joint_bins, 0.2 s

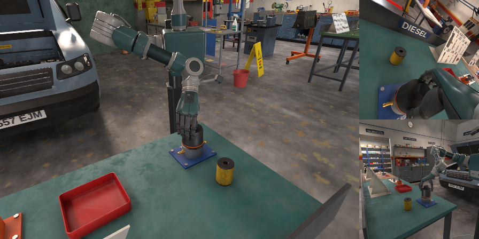R joints 114 23 -120 115 -115 74 -67, 517 -13 113, 0 -1 -100, 97 -26 0, 73, tips 16 3 126, 20 91 125, 3 90 125, -12 88 121, -28 90 109. Torso joints 679. Base. Camera 1160 -119 531, -86 8 -50, 11 99 -3

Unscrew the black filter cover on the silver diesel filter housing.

130 153 122 135 117 71 47 154 128 128 128 128 128 128 128 128 128 128 128 128 128 128 128 128 128 128 128
